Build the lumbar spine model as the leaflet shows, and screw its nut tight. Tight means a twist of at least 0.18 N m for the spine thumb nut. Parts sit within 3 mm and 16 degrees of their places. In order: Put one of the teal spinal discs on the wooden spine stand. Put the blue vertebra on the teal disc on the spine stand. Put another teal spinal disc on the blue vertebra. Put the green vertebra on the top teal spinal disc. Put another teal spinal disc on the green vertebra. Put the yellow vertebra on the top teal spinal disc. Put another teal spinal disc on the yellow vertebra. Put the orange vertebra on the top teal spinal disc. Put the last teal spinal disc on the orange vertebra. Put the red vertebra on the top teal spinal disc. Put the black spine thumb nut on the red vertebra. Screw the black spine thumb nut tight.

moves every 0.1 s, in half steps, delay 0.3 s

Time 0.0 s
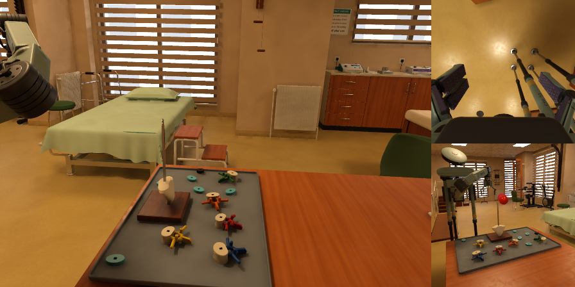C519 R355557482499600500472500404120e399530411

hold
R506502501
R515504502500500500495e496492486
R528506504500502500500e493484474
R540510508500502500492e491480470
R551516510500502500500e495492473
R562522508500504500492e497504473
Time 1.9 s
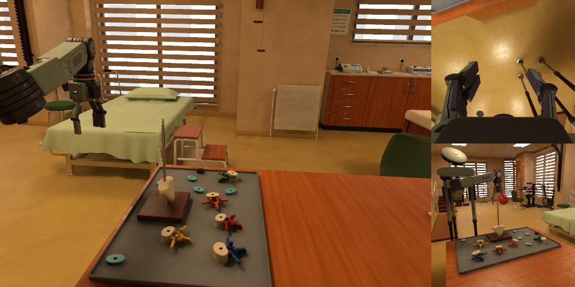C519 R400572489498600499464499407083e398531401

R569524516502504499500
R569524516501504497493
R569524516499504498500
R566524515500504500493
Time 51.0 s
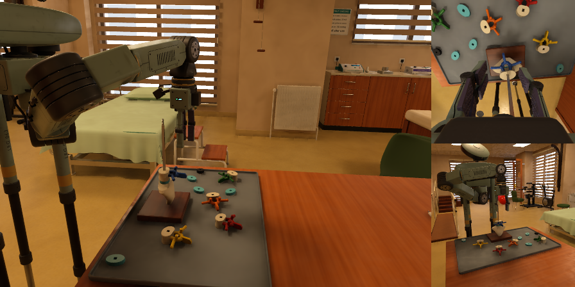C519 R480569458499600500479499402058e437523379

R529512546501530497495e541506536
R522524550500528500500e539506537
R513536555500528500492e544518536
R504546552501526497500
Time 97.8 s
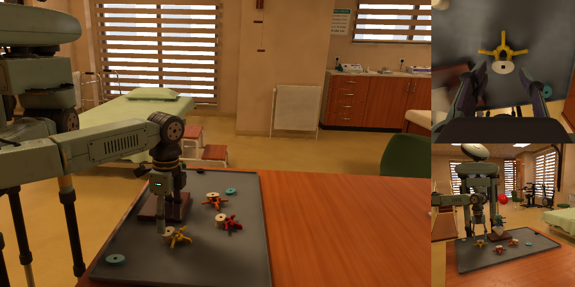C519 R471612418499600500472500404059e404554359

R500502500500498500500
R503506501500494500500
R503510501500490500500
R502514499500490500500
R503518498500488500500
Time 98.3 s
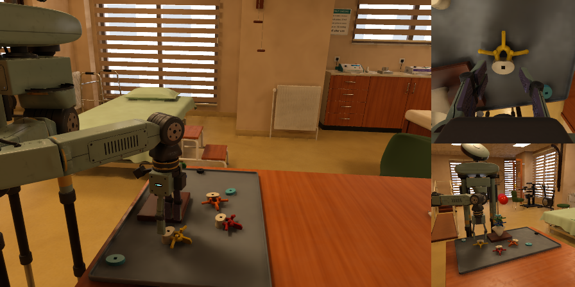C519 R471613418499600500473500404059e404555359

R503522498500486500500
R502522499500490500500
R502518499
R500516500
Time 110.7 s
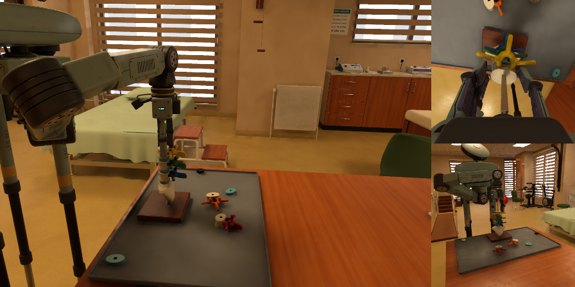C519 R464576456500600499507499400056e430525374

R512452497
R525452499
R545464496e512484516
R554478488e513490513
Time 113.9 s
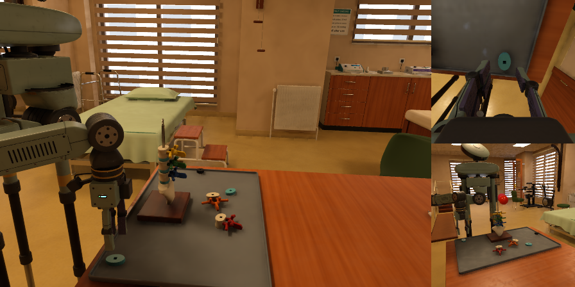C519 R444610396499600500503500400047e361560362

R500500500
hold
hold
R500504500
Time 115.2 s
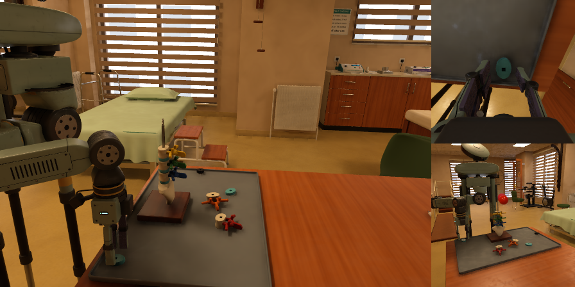C519 R444619396499600500502500400047e361565363

R500504500
hold
hold
R500500500500500500475
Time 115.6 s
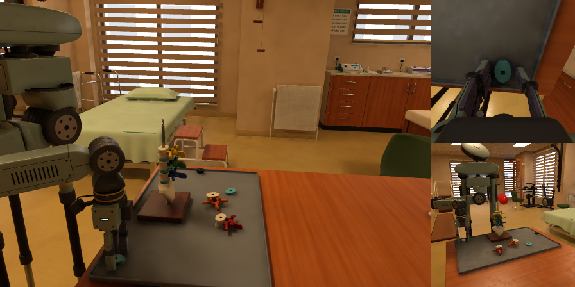C519 R444622395499600500502500400047e360566363

hold
hold
hold
hold
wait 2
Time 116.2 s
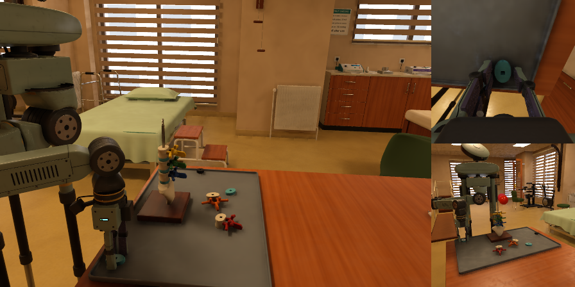C519 R444622395499600500502500400035e360566363

hold
hold
hold
R502492499
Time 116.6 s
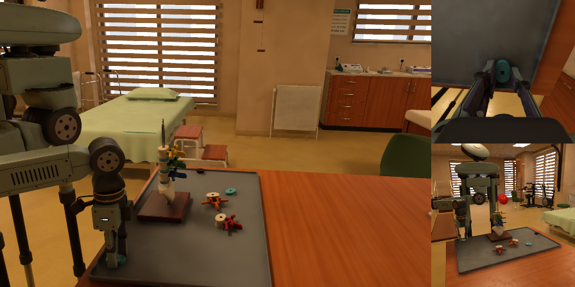C519 R444622395499600500502500400027e360566363

R502484499
R500476500
R497468499
R497458499
R498452501500502500500
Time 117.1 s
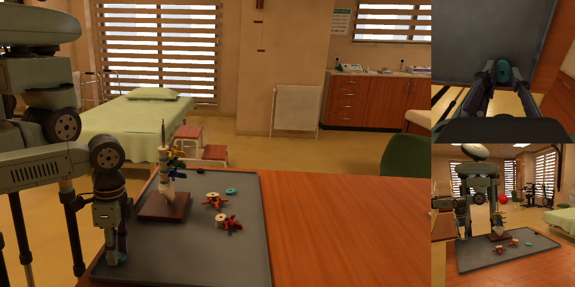C519 R444619395499600500502500400027e361565363

R500446504500506500500
R503442508500510500500
R510436513500518500500
R516434518500524500500
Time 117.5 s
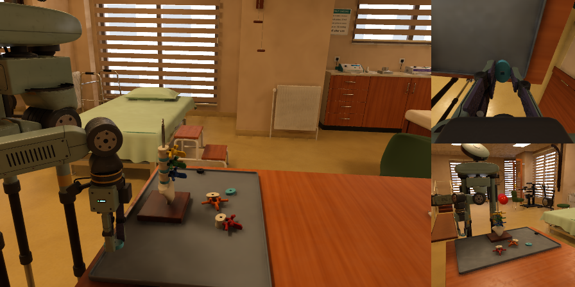C519 R444609395499600499501499400027e360560362

R517440520501530502500
R517446523501534502500
R517448523500536500500
R515452521502534499500
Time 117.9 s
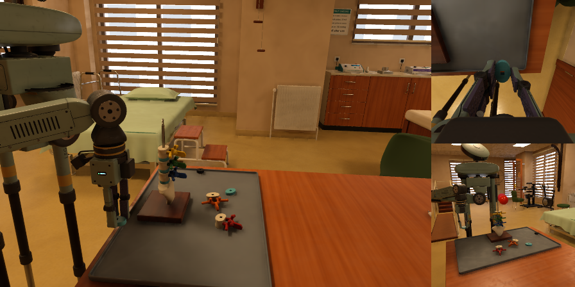C519 R446596399499600499486499401027e365551361

R515452521502534499500
R517454523500534500500
R517452527500534500500
R515450528500534500500e521442515
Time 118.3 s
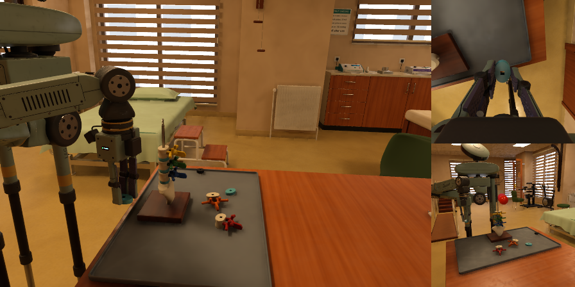C519 R449584403499600500460500408027e371541361

R515450528500534500500e519440519
R517450527502534499500e521450518
R516450530502536499500e531470509
R516452533500536500500e538480504
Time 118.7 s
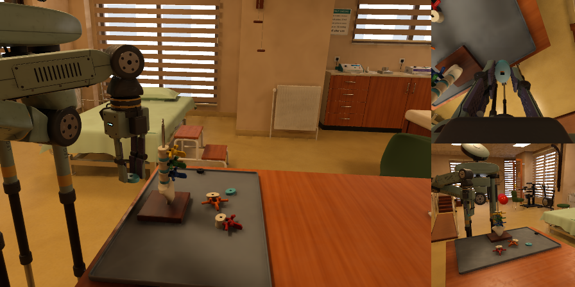C519 R453573409499600499438499422027e376529364

R515456535500534500500e544486503
R513456539500534500500e542480507
R511456540500534500500e542482507
R509458544501534502500e541478510
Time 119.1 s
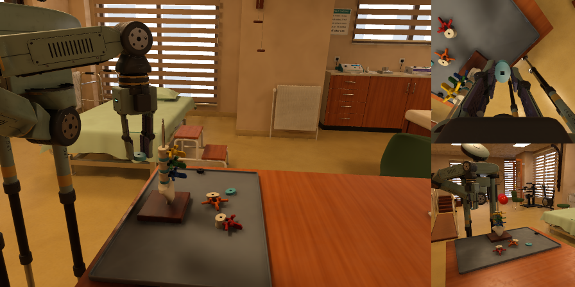C519 R456563416499600500419499441027e382521366

R511458545501534502500e544480510
R512458546500534500500e541474517
R513460551500534500500e548476520
R514460557500534500500e561482518
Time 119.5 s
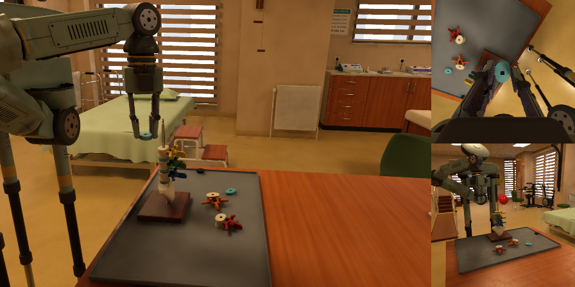C519 R459553426499600500407499464027e392516368

R513472563502530499500e567492517
R510484562502526499500e567498517
R508492561500520500500e572504517
R506500562500516500500e563498522
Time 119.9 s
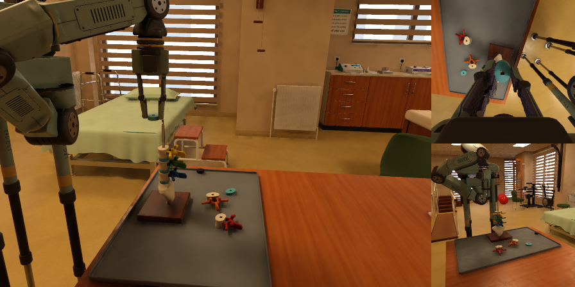C519 R462544438499600500401499489027e404511373

R505506558500514500500e552498522
R502510548502510499500e547506518
R503518531502506499500e531508509
R502524515
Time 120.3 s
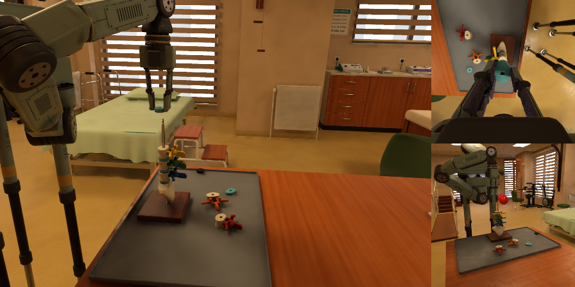C519 R463543451499600500400499504027e418510377

R500522504
R500518500
hold
hold
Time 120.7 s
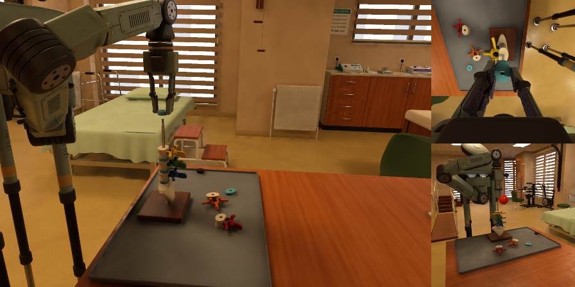C519 R464547457500600500400500508027e425511380

R500500500
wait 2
R499500498
hold
R499500498
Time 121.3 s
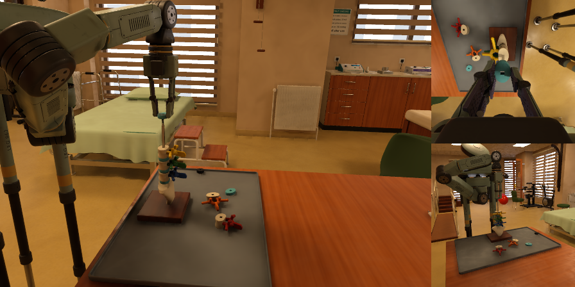C519 R464549457500600501400500508027e425512379

R499502498
hold
hold
hold
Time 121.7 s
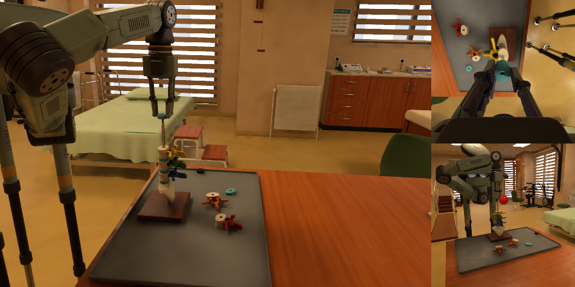C519 R463549457500600501400500508027e425512379

R500502500
R500504500
R499506498500502500500
R499508498
R499510498
R500512500
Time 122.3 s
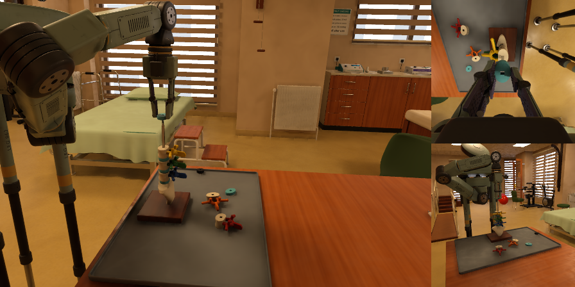C519 R463549457500600501400500508027e425513378

R500512500
R499510498
R499510498
R499510498
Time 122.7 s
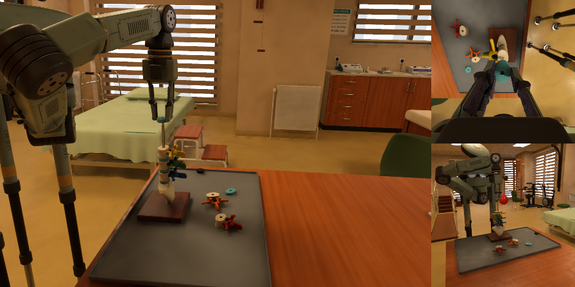C519 R463552456500600501400500509027e425513378

R502512499
R502512499
R501510497
R501508497
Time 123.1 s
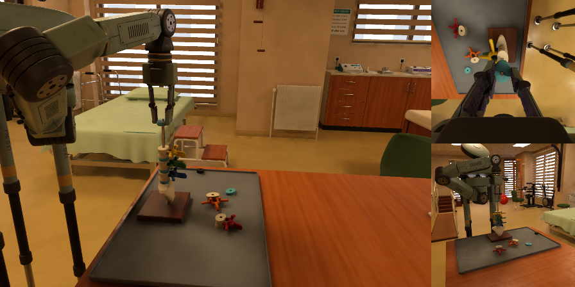C519 R463554456500600501400500509027e425514377

hold
hold
hold
R498504497
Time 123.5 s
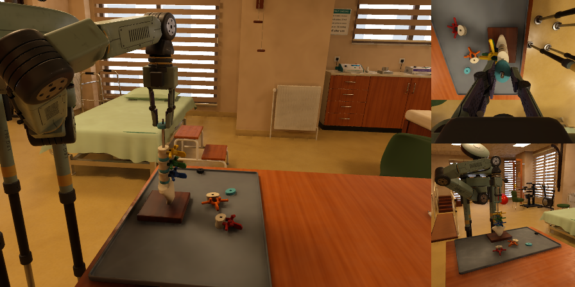C519 R463556457500600501400500509027e425515377

R498508497
R498514497
R499518498
R499524498
R501528497
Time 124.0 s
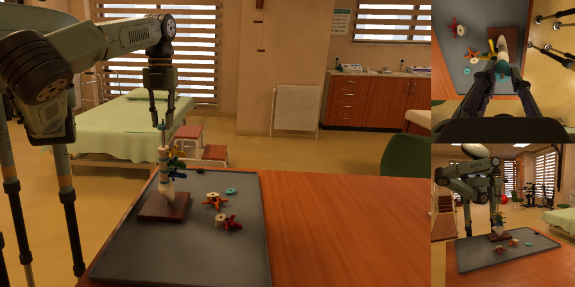C519 R463557456500600501400500509027e425516376

R499530498
R499528498
R499524498e508514497
R500520500e514522496
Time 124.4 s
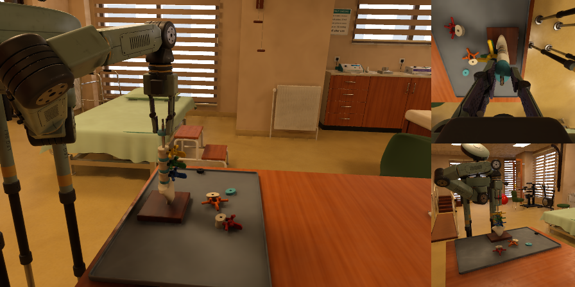C519 R463562457500600501400500509027e426517376

R499516498e518524498
R499512498e517524497
Re511516498
hold
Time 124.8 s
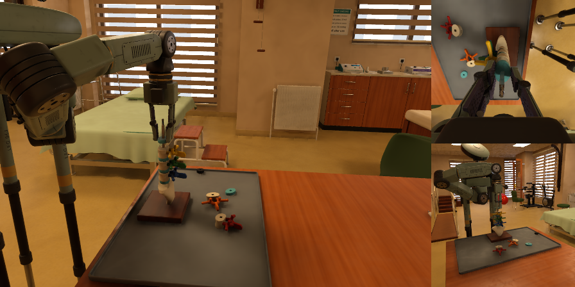C519 R463567457500600501400500509027e427521375

hold
hold
R497502499500500500515
hold
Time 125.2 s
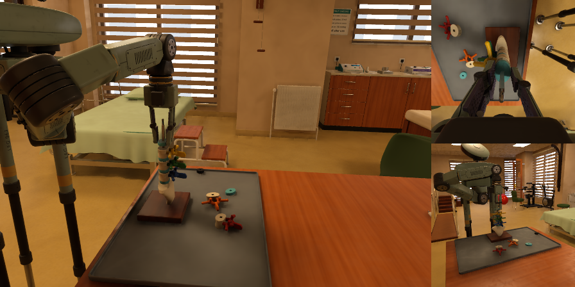C519 R463568457500600501400500509027e429524374

R500500500
hold
hold
hold
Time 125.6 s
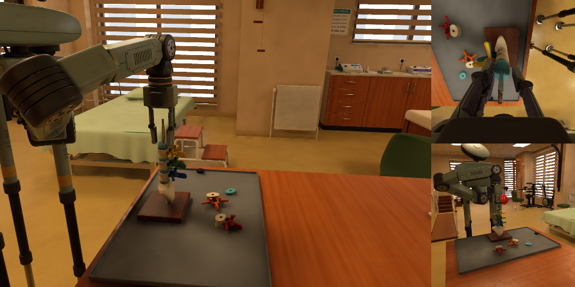C519 R463569456500600501400500509037e429524374

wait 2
R501496509500498500500
R502492518500498500503
R504488528500498500500
R506484539500496500506
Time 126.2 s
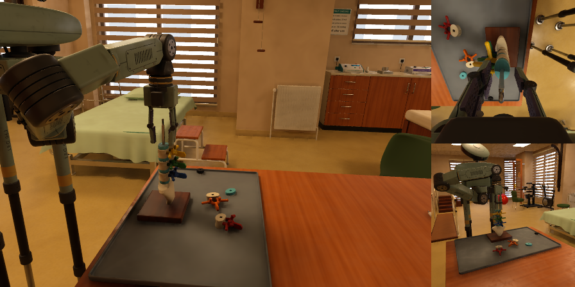C519 R463568457500600501400500509042e429524374

R512484549500492500500
R521486553500490500503e555492543
R543494539500484500500e557510538
R565504521500476500500
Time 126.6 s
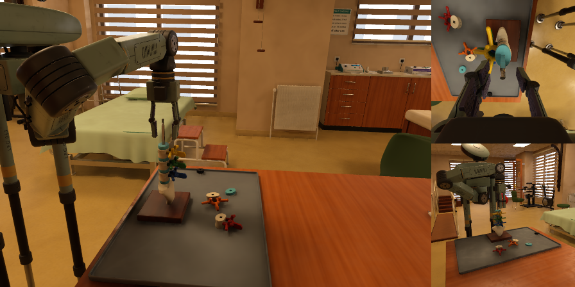C519 R464565464500600501400500506050e434521378

R575512503500474500500
R577516495500474500500
R580518492502474499500
R577520495501474497503
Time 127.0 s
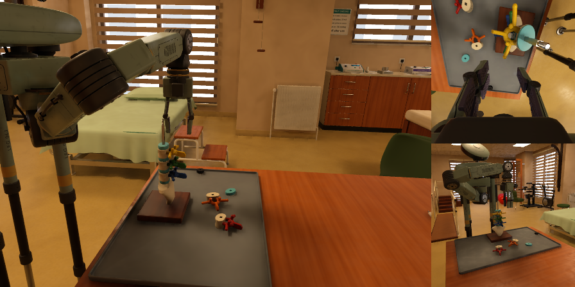C519 R475565471499600500400499491051e446522387

R571528496501474497500
R560540498499476498500
R543556497499482498500
R528570499501486497500
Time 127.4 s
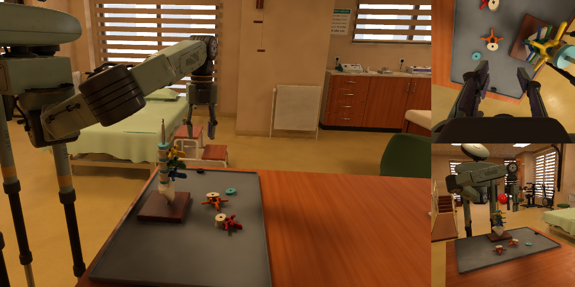C519 R492569470499600500404499472053e453528390

R513578499501488497500
R506580499502492499500
R502580499500496500500
R499574498
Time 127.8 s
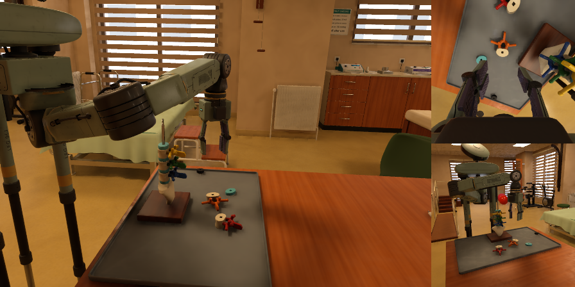C519 R500582469499600500408499460054e457536392

R499570498
R498562497
R498548497
R498538497
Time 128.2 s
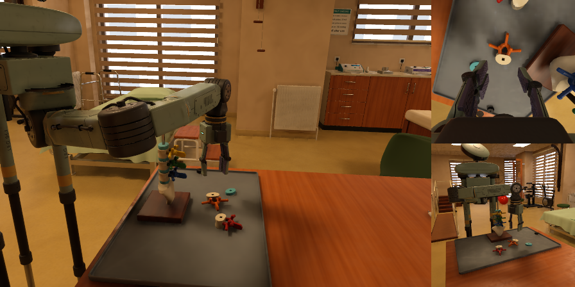C519 R500599469499600500410499457054e458544390

R499530498
R500522500
R501512502
hold
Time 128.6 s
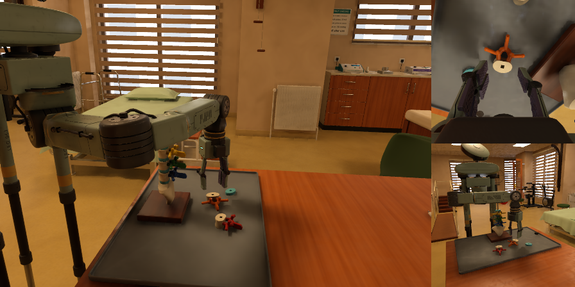C519 R500610468499600500410499457054e458550389

hold
R500502500
R500508500
R498512501500502500500
R499516503500504500500
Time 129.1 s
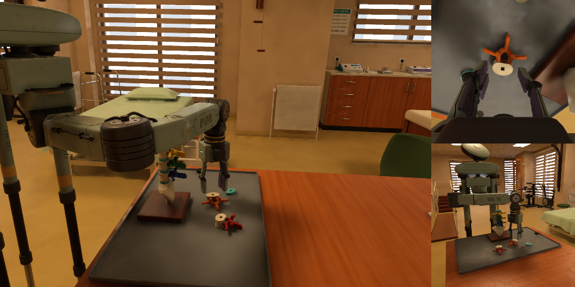C519 R500612469499600500410499457054e459551389

R499520503500504500500
R501522502500504500500
R501522502
R498522501502502499500
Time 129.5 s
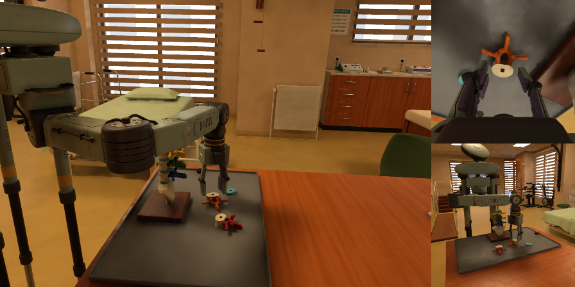C519 R500615469499600500409499459054e459552389

R500520500
R502514499
R500510500
R500508500
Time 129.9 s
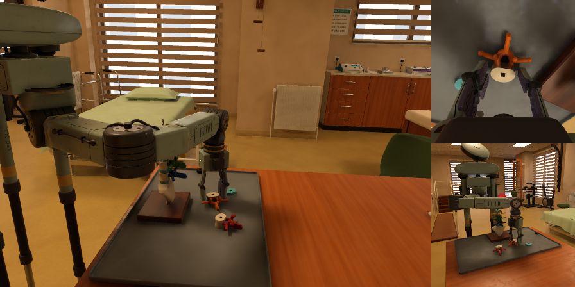C519 R500620469499600501408499461054e459555389

R500504500
R500502500
hold
hold
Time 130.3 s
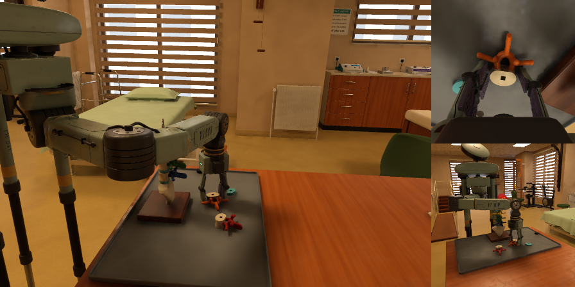C519 R500622469499600501408499461054e459556389

R500500500500500500497
hold
R500500500500500500477
hold
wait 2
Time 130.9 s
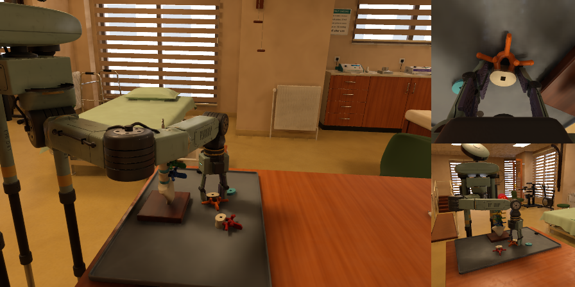C519 R500622469499600501408500461051e459556389

hold
hold
hold
hold
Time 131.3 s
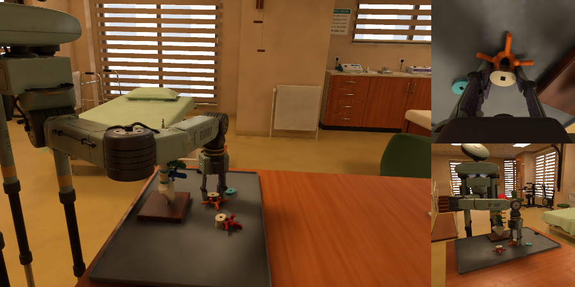C519 R500622469499600501408500461042e459556389

hold
hold
R501498497
R501496497
